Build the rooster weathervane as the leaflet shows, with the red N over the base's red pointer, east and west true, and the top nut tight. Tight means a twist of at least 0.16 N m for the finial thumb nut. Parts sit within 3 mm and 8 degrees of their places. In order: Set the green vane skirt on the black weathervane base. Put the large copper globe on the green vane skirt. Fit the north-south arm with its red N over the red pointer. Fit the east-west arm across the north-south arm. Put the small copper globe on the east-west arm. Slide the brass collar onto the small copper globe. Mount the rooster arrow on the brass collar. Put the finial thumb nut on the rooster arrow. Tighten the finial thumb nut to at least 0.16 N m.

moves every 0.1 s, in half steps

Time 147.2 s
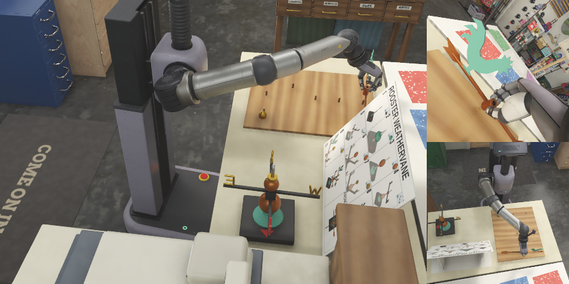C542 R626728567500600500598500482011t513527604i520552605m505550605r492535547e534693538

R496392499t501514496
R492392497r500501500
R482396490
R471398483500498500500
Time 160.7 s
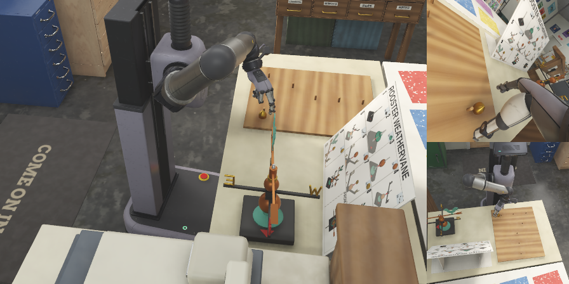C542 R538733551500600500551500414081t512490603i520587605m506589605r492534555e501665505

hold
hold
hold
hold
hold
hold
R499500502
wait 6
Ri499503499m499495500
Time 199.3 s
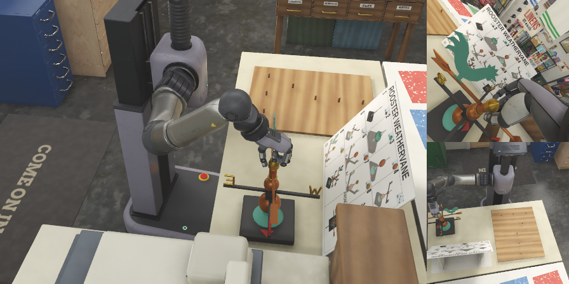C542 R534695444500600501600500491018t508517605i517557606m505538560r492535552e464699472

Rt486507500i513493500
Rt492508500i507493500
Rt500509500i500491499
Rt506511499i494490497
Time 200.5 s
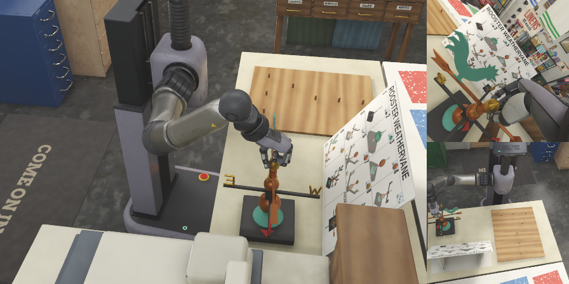C542 R534695444500600501600500491011t506522605i517552605m505538560r492535552e464699472

hold
Rt508510498
R501498503t503499499i498502500
Rt502496499i498505500
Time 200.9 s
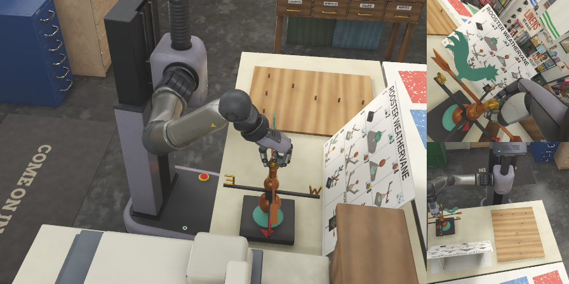C542 R534695444500600501600500491014t513520605i513554605m505538560r492535552e464699472

Rt500496499i500505500
Rt494498500i506502500
Rt488502500i512498500
Rt485506500i514494500
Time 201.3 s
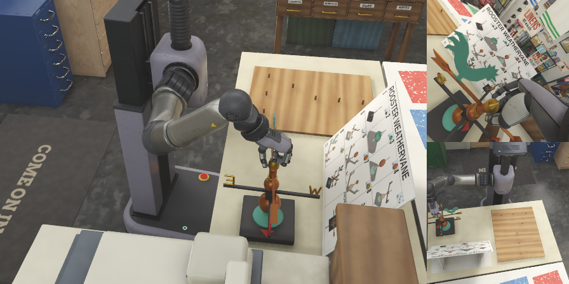C542 R534695444500600501600500491017t505518604i521557605m505538560r492535552e464699472

Rt489508500i509493500
Rt497509500i502492499
Rt505510500i496490498
Rt508510499i494490497
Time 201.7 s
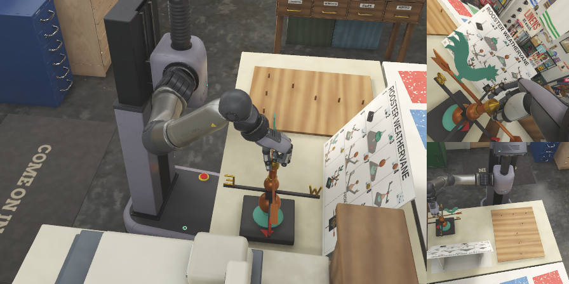C542 R534695444500600501600500491004t499526605i525548605m505538560r492535552e464699472

Rt508506500i495493498
Rt508505500
Rt509505500i495494498
Rt510505499i494494498
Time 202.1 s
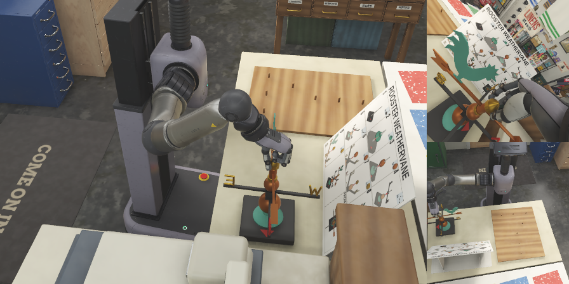C542 R534695444500600501600500491006t501525605i523549605m505538560r492535552e464699472

Rt511506498i494495497
Rt511507498i494494497
Rt511508498i494493497
Rt510509498
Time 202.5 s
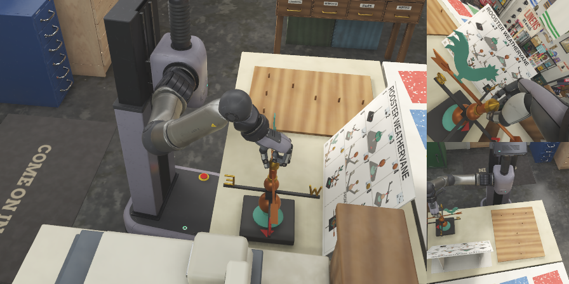C542 R534695444500600501600500491011t507521605i516552605m505538560r492535552e464699472

Rt509510498
Rt505500500i499502500
Rt503497499i499505500
Rt502496499i499505500
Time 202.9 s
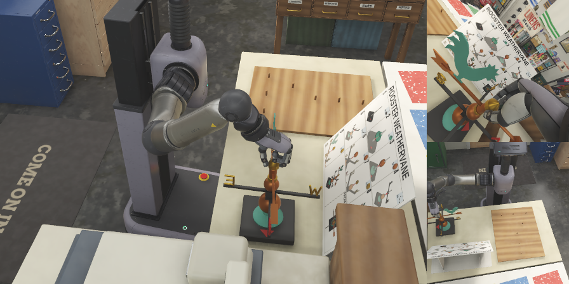C542 R534695444500600501600500491015t513519605i513556605m505538560r492535552e464699472

Rt496497500i502503500
Rt490500500i509499500
Rt485505500i513495500
Rt486508500i512493500
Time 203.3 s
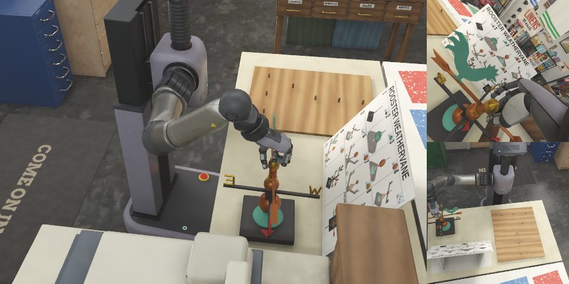C542 R534695444500600501600500491015t502519605i523555606m505538560r492535552e464699472

Rt494509500i506492499
Rt503510500i499491499
Rt508511499i494490497
Rt509507500i494493498
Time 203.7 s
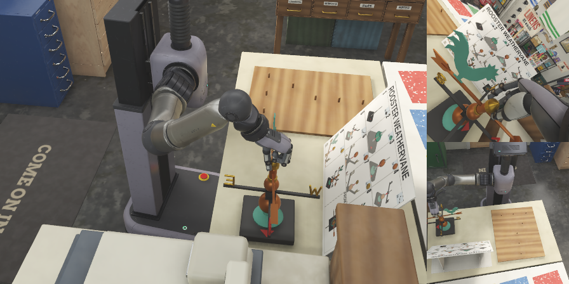C542 R534695444500600501600500491004t499527605i525548605m505538560r492535552e464699472

hold
Rt509505500
Rt509505499i495494498
Rt510505498i494494497
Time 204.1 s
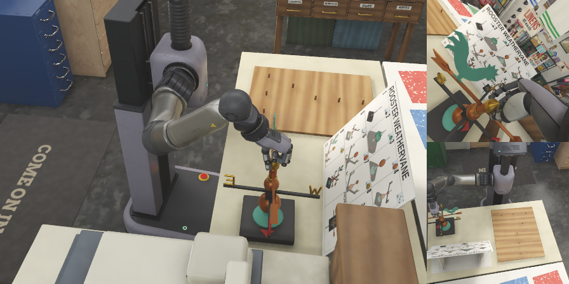C542 R534695444500600501600500491007t502524605i522550606m505538560r492535552e464699472

Rt511506498i493494497
Rt511507498i494494497
Rt511509498i495493497
hold
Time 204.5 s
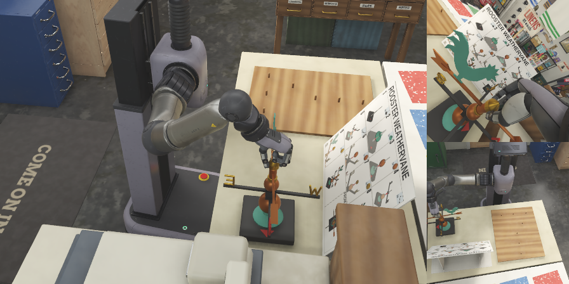C542 R534695444500600501600500491012t509521605i514553605m505538560r492535552e464699472

Rt505501500i497501500
Rt504498499i499503500
Rt502496499i499505500
Rt499497500i501504500
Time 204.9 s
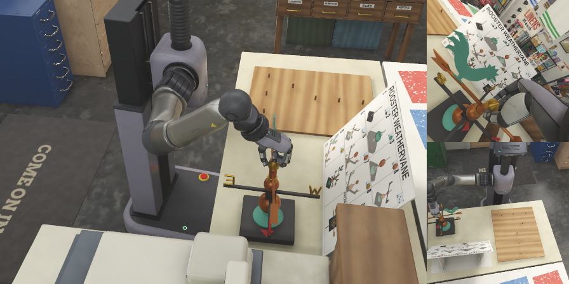C542 R534695444500600501600500491015t513519604i512556605m505538560r492535552e464699472

Rt492499500i507501500
Rt486503500i512497500
Rt485507500i513493500
Rt491508500i508493500
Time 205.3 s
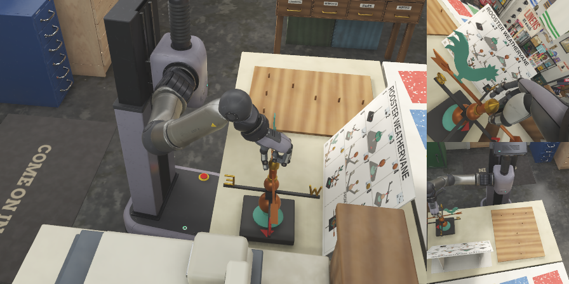C542 R534695444500600501600500491014t501519605i524555606m505538560r492535552e464699472

Rt499509500i501492499
Rt506510500i496490498
Rt508510499i494490497
Rt509506500i496493498
Ri495494498
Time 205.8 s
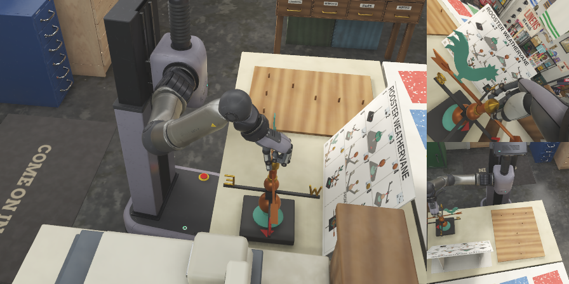C542 R534695444500600501600500491004t499527605i525548605m505538560r492535552e464699472

Rt509505499
Rt510505499i494495497
Rt511506498i494494497
Rt511507498i493494497
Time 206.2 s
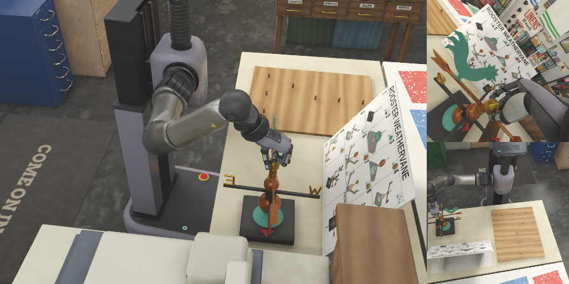C542 R534695444500600501600500491009t503523605i520551605m505538560r492535552e464699472

Rt511508498
Rt510509498i496492498
Rt509510498
Rt505499500i498502500
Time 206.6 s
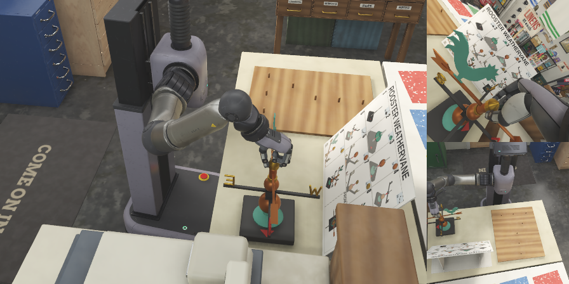C542 R534695444500600501600500491012t511521605i514553606m505538560r492535552e464699472

Rt503496499i498505499
R501500503t501496499
Rt495498500i504503500
Rt488501500i510499500
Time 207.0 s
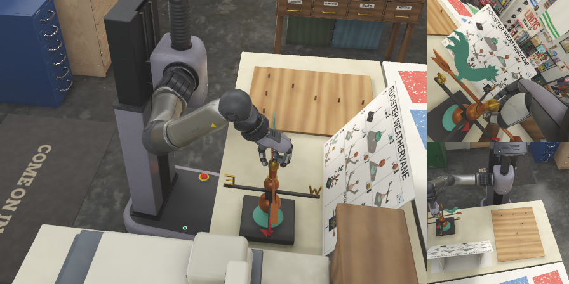C542 R534695444500600501600500491018t512517604i513558605m505538560r492535552e464699472

Rt485506500i514495500
Rt488508500i511492500
Rt496509500i505492500
Rt503510500i497491499
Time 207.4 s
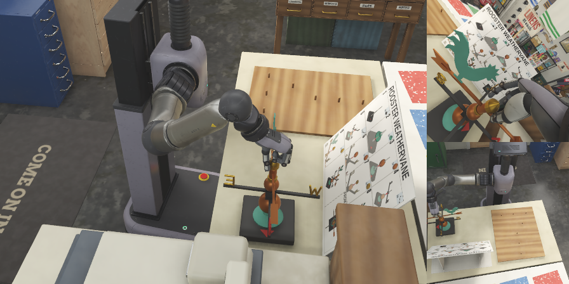C542 R534695444500600501600500491008t497524605i527551606m505538560r492535552e463699472

Rt508510499i494490497
Rt509506500
Ri495494498
Rt509505500
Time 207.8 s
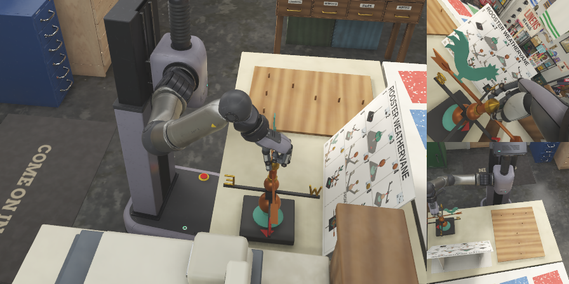C542 R534695444500600501600500491004t500526605i525548605m505538560r492535552e463699472

Rt509505499i494495498
Rt510506498i494494497
Rt511507498i494494497
Rt511508498i494493497
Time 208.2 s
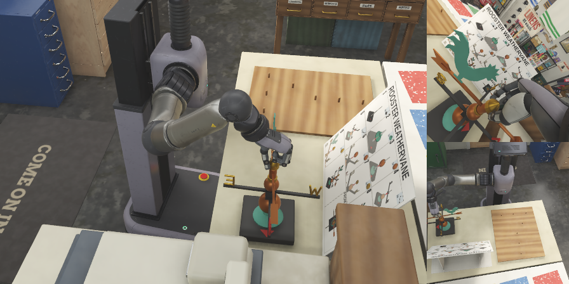C542 R534695444500600501600500491010t504522605i519551606m505538560r492535552e463700472

Rt510509498
Rt509510497
Rt505500500i498501500
Rt504498500i499504500
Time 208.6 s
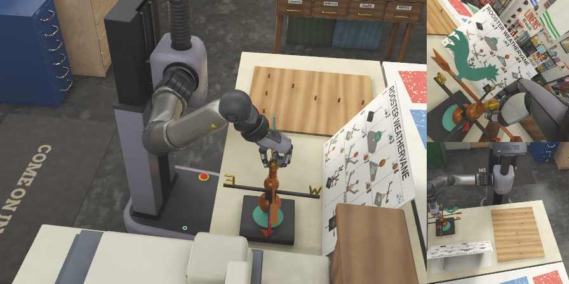C542 R534695444500600501600500491013t511520605i513553606m505538560r492535552e463700472

Rt502496500i498505500
Rt498497500i502504500
Rt491500500i508501500
Rt486504500i513496500
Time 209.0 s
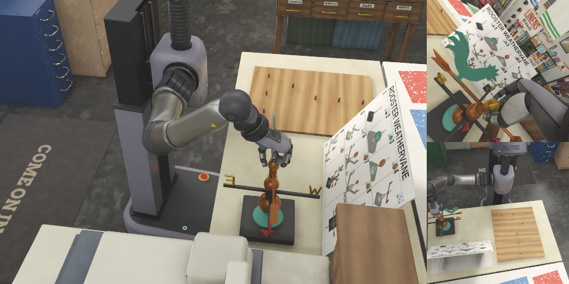C542 R534695444500600501600500491018t512517605i514558606m505538560r492535552e463699472

Rt486507500i513493500
Rt492508499i507492499
Rt501510499i500491498
Rt507511499i495490498
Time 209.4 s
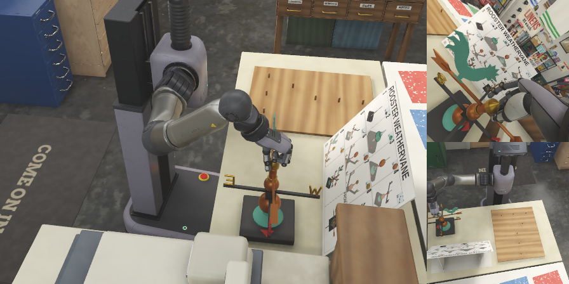C542 R534695444500600501600500491008t497524605i527551605m505538560r492535552e463699472

Rt508509499i494491498
Rt508505500i495494498
Rt509505500i495494498
Rt509505499i494495497
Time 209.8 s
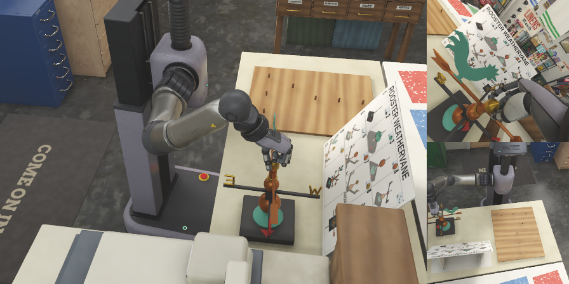C542 R534695444500600501600500491005t500526605i524548605m505538560r492535552e463699472

Rt510506499i494495497
Rt511506498i494494497
Rt511507498i494494497
Rt511508498i495493498
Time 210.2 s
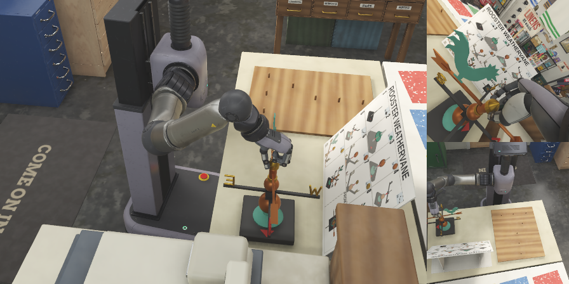C542 R534695444500600501600500491011t506522605i518552605m505538560r492535552e463699472

Rt510510498i496492498
hold
Rt504499500i499502500
Rt502496500i499505500
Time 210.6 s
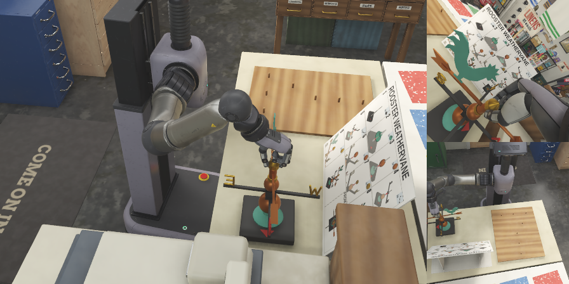C542 R534695444500600501600500491012t512521605i513553606m505538560r492535552e463699472

Rt500496499i500505499
Rt494498499i505502499
Rt487502500i511498500
Rt485506500i514494500
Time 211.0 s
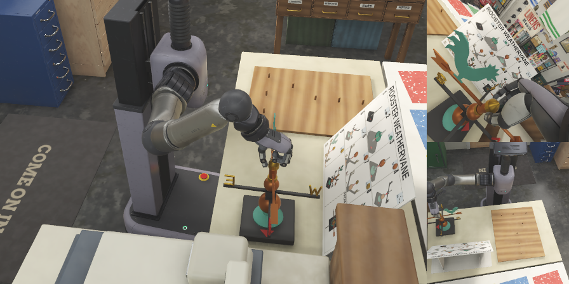C542 R534695444500600501600500491018t510517604i515557605m505538560r492535552e463699472

Rt490508500i510493500
Rt498509500i503492499
Rt504510500i496491499
Rt508510500i494490498
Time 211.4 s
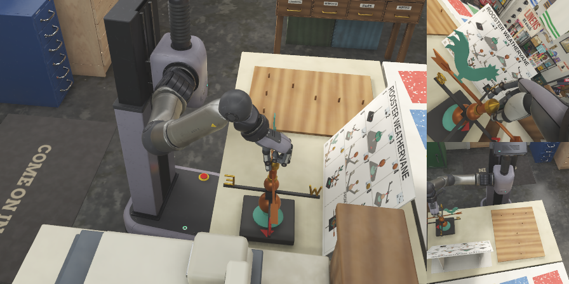C542 R534695444500600501600500491006t498525605i527549605m505538560r492535552e463699472

Rt508506500i495493498
Rt508506500
Rt509505499i495494497
Rt510506498i494495497
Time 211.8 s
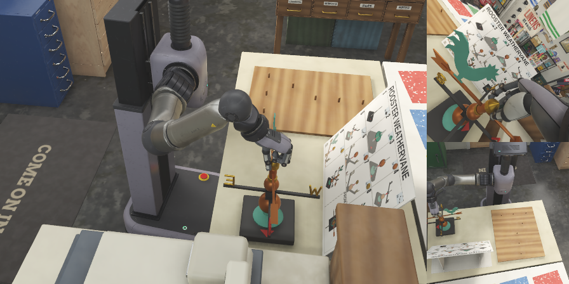C542 R534695444500600501600500491005t500526605i524548605m505538560r492535552e463699472

Rt511506498i494495497
Rt511507498i494494497
Rt511508498i494493498
Rt510509498
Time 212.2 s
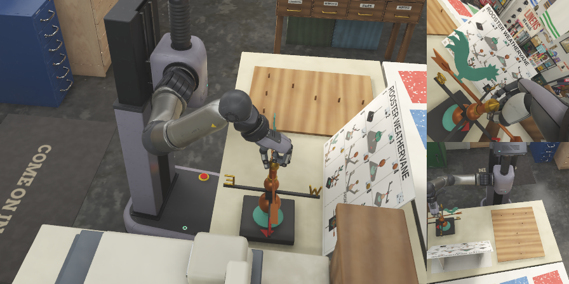C542 R534695444500600501600500491011t507521605i517552605m505538560r492535552e463700472

Rt509510498
Rt504500500i498501500
Rt503497500i499504500
Rt502496499i499505499
